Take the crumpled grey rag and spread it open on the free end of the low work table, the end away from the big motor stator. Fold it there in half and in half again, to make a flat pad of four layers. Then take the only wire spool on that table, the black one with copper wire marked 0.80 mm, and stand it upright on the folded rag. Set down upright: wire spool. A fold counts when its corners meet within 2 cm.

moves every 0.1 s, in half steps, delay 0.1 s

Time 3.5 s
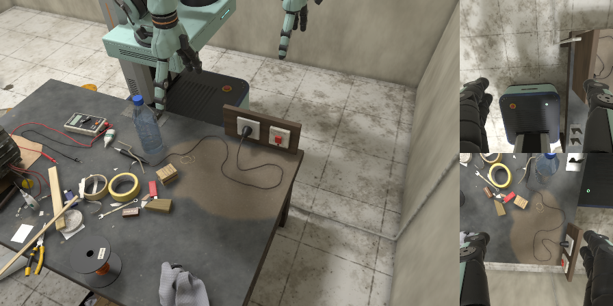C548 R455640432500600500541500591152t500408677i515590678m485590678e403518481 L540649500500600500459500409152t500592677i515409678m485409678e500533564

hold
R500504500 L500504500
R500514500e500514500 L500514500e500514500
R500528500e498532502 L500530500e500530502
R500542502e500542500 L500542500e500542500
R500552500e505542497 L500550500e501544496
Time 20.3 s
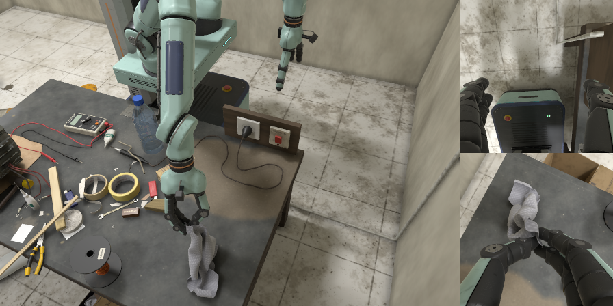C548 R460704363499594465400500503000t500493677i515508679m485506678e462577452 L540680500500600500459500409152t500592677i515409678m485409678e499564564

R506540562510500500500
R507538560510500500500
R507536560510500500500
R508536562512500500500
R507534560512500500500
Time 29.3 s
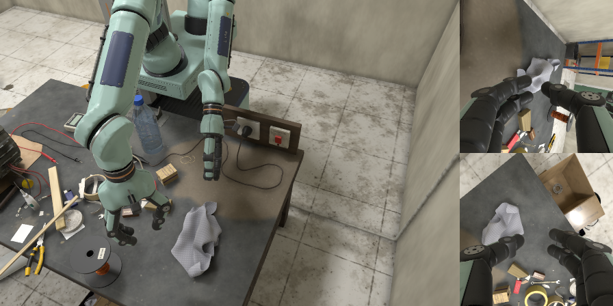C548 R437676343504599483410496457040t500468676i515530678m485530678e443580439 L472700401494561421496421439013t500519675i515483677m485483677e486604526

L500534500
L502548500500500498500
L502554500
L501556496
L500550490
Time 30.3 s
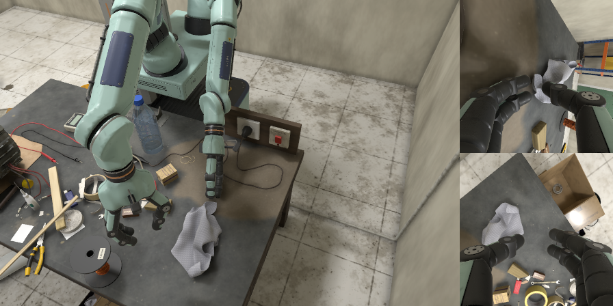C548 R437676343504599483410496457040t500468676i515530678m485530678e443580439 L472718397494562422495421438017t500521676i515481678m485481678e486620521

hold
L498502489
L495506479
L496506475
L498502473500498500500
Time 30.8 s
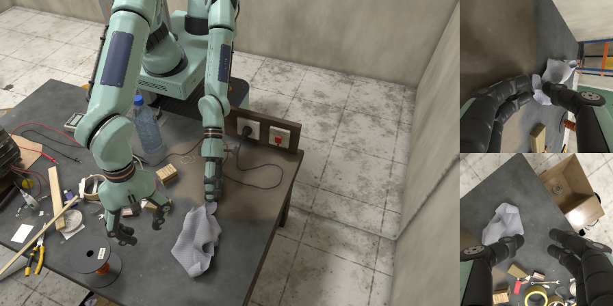C548 R437676343504599483410496457040t500468676i515530678m485530678e443580439 L472719393494562422495421438017t500521676i515481678m485481678e483624519

L498500473
L498498477
L500498486
hold
hold
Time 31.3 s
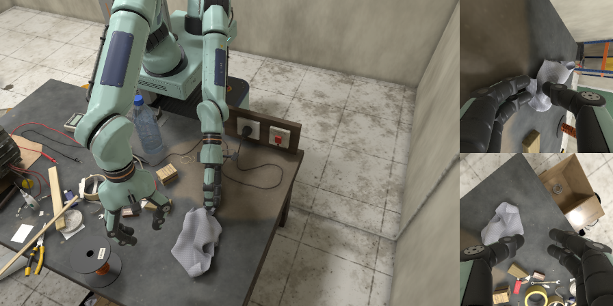C548 R437676343504599483410496457040t500468676i515530678m485530678e443580439 L471719388495562422496421438017t500521676i515481678m485481678e478628518

hold
hold
L500500500t500499500i500502500m500502500
Lt500496500i500505500m500504500
Lm500505500
Lt500496500i500505500m500505500
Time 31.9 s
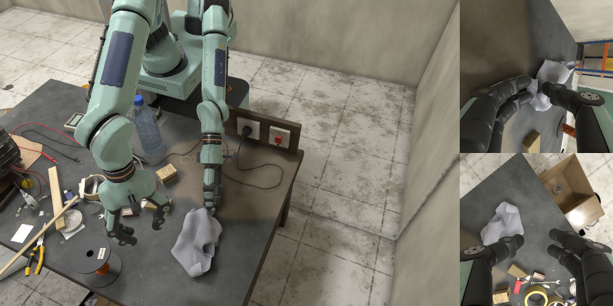C548 R437676343504599483410496457040t500468676i515530678m485530678e443580439 L471719388495562421496421438011t500518676i515484678m485484678e478628518

Lt500496500i500505500m500505500
Lt500496500i500505500m500505500
Lt500496500i500505500m500505500
Lt500496500i500505500m500505500
Lt500496500i500505500m500505500
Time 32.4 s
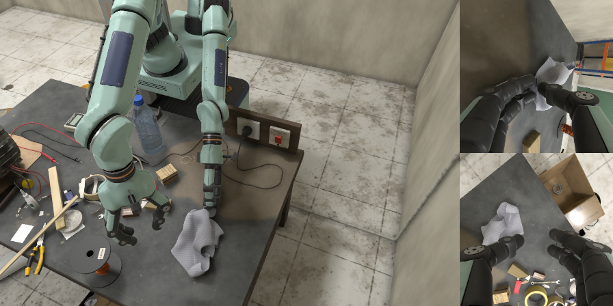C548 R437676343504599483410496457040t500468676i515530678m485530678e443580439 L471719388495562421496421438000t500512676i515491678m485491678e478628518

Lt500496501i500505500m500505500
Lt500496501i500505500m500505500
Lt500496500m500504500
Lt500497499i500503499m500502499
Lt500485493i500512495m500511495
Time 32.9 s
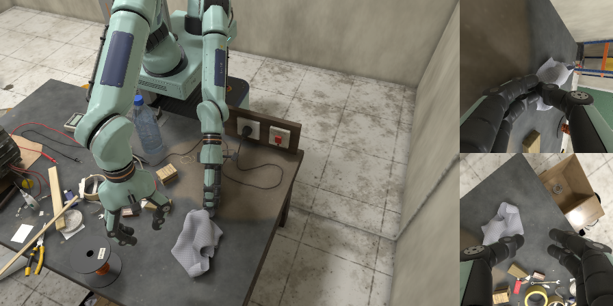C548 R437676343504599483410496457040t500468676i515530678m485530678e443580439 L471719388495562421496421438000t500509677i515495679m485495679e478628518

Lt500475486i500520489m500520490
Lt500470481i500525486m500524487
Lt500472482
L502492512t500479487i500516491m500515491
L504482529t500500496i500497497m500496497
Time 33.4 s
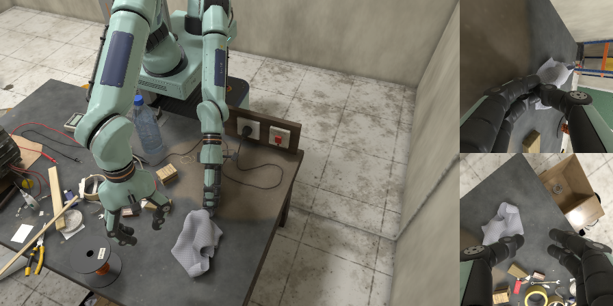C548 R437676343504599483410496457040t500468676i515530678m485530678e443580439 L471719389495562421496421438000t500505675i515498678m485498677e479627518

L503476533500510488500t500519500i500480500m500480500
L498478524502522472500t500521501i500482500
L498484514503530458500t500522503i500480502m500480502
L497486506504536452500i500487502m500487502
L498488502504538448500i500491501m500492501
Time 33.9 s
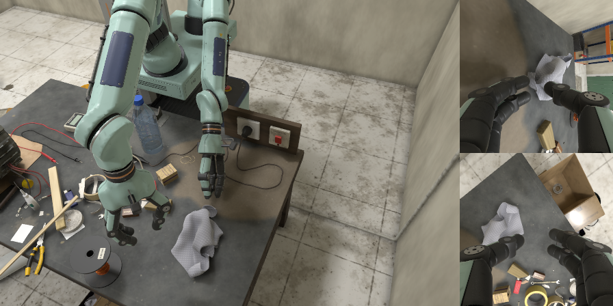C548 R437676343504599483410496457040t500468676i515530678m485530678e443580439 L471714395496564423462428442029t500528676i515476678m485476678e478617520

L498486500504538448500
L498488502504536448500i500498500
L500490502502536448500
L498490502502538448500
L498490502504536448500
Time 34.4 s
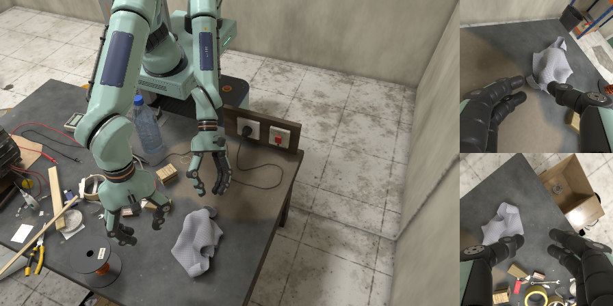C548 R437676343504599483410496457040t500468676i515530678m485530678e443580439 L471711395501566425416460463036t500530676i515472678m485472678e468614520

L498490500504536446500
L496488501502538448500
L498490502502536450500
L500490502503532454500
L498492502502526462500
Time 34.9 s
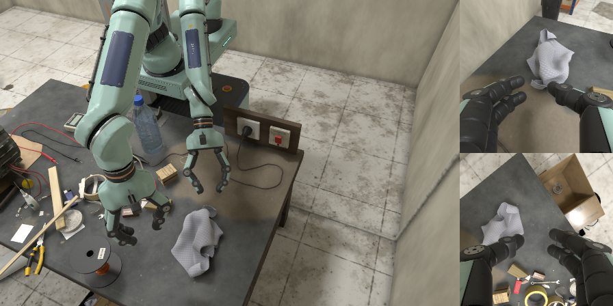C548 R437676343504599483410496457040t500468676i515530678m485530678e443580439 L470708395508566425400506495036t500530676i515472678m485472678e460612521

L500494500500518472500
L498496500501510484500
hold
hold
R515508506500488502500 L503494507499498504500
